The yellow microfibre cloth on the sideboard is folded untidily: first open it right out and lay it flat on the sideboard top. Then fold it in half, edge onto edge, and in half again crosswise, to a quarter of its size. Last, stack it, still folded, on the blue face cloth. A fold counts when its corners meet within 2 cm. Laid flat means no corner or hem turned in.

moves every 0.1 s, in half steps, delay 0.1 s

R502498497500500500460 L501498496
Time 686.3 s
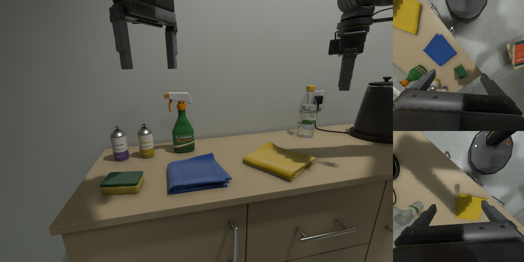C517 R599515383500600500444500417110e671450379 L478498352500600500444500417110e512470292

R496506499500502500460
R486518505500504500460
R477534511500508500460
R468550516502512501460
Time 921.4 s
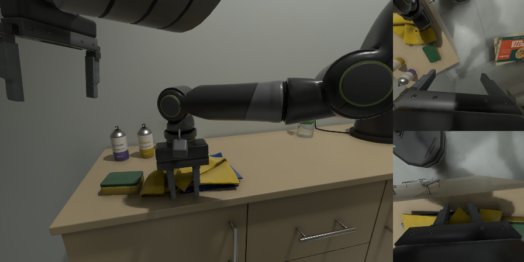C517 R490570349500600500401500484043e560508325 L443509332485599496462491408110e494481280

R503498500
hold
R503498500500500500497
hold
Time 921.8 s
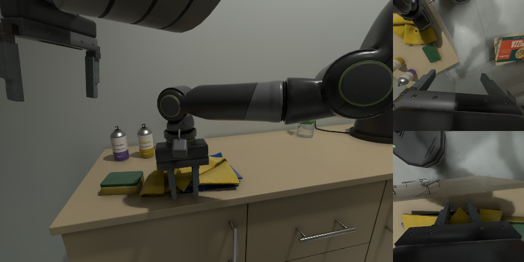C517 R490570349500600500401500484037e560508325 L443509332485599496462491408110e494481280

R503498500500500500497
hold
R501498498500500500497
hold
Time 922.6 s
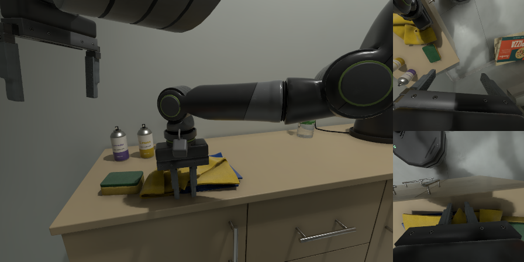C517 R490570349501600500401501485025e559508325 L443509332485599496462491408110e494481280

R503498500500500500497
hold
R503498500500500500497
hold
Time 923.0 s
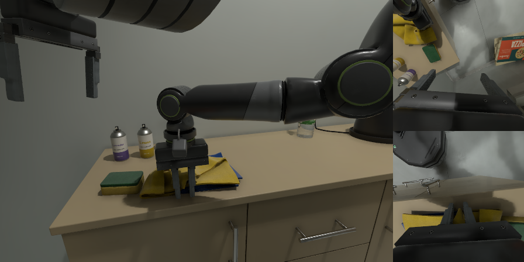C517 R490570349501600500401501485019e559508325 L443509332485599496462491408110e494481280

R503498500502500501497
hold
R502498497500500500497
hold
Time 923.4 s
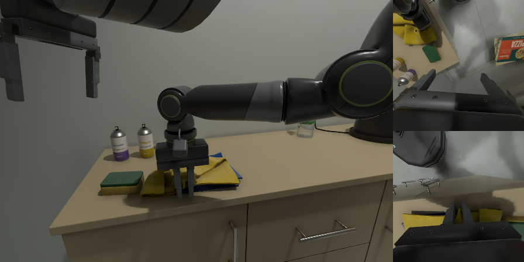C517 R490570349501600501401501485013e560508325 L443509332485599496462491408110e494481280

R501498498499500502497
hold
R503498500500500500497
hold
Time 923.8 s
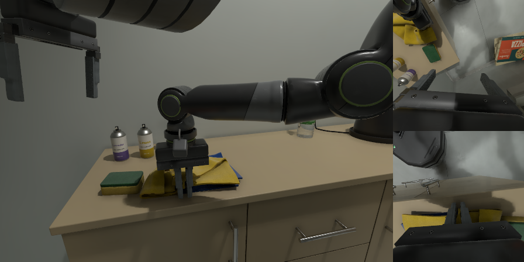C517 R490570349500600500401500485005e560508325 L443509332485599496462491408110e494481280

R503498500500500500497
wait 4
R501498498500500500507
hold
R502496501
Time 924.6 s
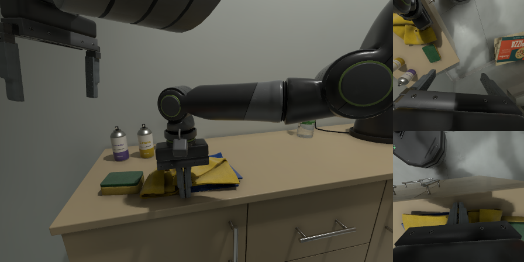C517 R490570349500600500401500485003e560508325 L443509332485599496462491408110e494481280

hold
R503496500500500500507
hold
hold
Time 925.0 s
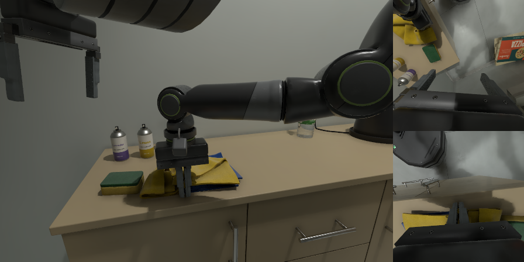C517 R490570350500600500401500485003e560508325 L443509332485599496462491408110e494481280

hold
R503490500
R502478501
R502468504
R502460507
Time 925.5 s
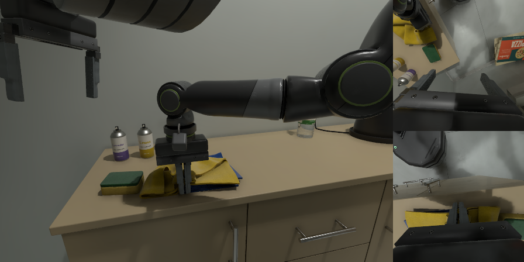C517 R490566350500600500401500485003e560508325 L443509332485599496462491408110e494481280

R503458510
R503462510
R504478505
hold
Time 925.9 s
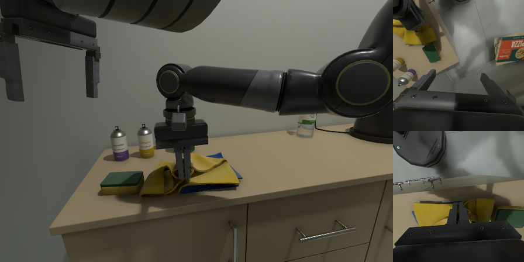C517 R490558352500600500401500485003e559508326 L443509332485599496462491408110e494481280

hold
hold
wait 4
R506476509499500504500
R511452523499498509500
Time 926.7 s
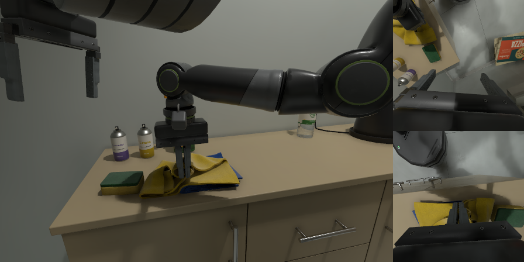C517 R491557353499600500401499485003e560508326 L443509332485599496462491408110e494481280

R516438532499496512500
R519430536498494516500
R519426541497492518500
R521426545497490518500
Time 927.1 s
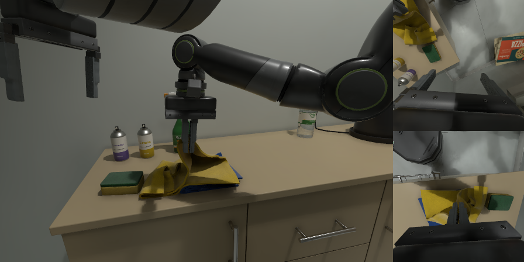C517 R494542361488599498403487480003e565510332 L443509332485599496462491408110e494481280

R522430548500490517500
R522436548500490517500
R519442546500490517500
R517454545501488513500
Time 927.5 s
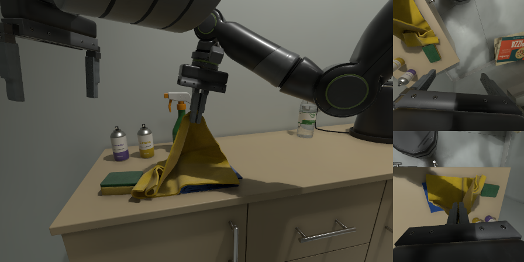C517 R498528372475597496407474473003e570510346 L443509332485599496462491408110e494481280

R510480544502488507500
R503506547503488500500
R497528548505486494500
R496538546505486489500
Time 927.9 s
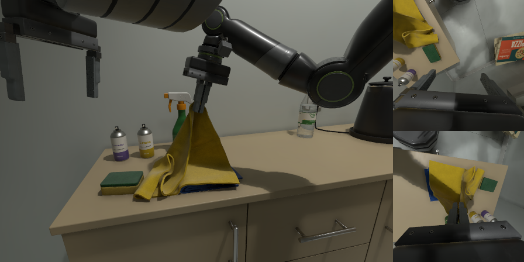C517 R499528383475597495411475463003e572507356 L443509332485599496462491408110e494481280

R499542542507488488500
R501538533507488488500
R503524517
hold
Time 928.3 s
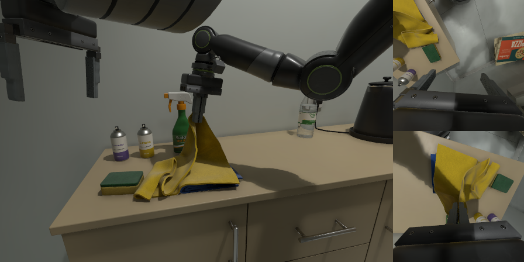C517 R499536390483599497412484455003e570504359 L443509332485599496462491408110e494481280

hold
hold
hold
hold
R498498499
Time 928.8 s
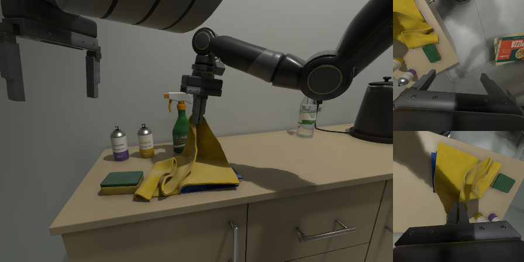C517 R499536390483599497412483455003e570504358 L443509332485599496462491408110e494481280

hold
R500496497
hold
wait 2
R520496497500496503500
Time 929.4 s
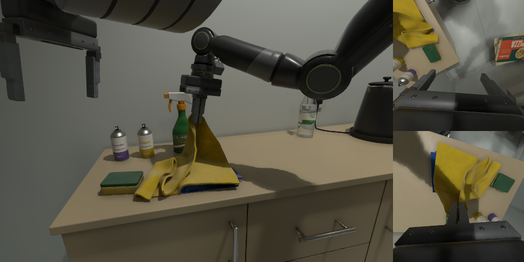C517 R499536390483599497412483455003e570504359 L443509332485599496462491408110e494481280

R537494497499492504500
R552494496497490508500
R561496490494488508500
R562504473491488506500
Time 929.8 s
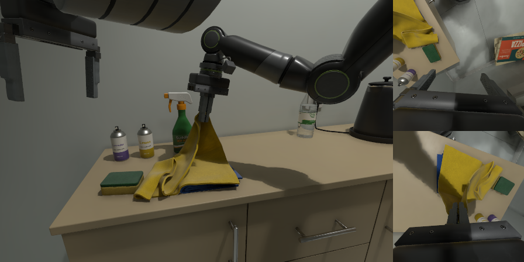C517 R507535390479598495416479450003e581509360 L443509332485599496462491408110e494481280

R552510456486490502500
R541520443485492497500
R530526438485492494500
R522532436483492490500
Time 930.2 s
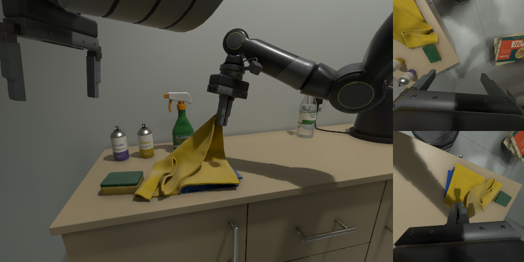C517 R518539380479596484419474447003e590514356 L443509332485599496462491408110e494481280

R518538439482492484500
R514542443483492483500
R511542451485492484500
R508542459483490485500
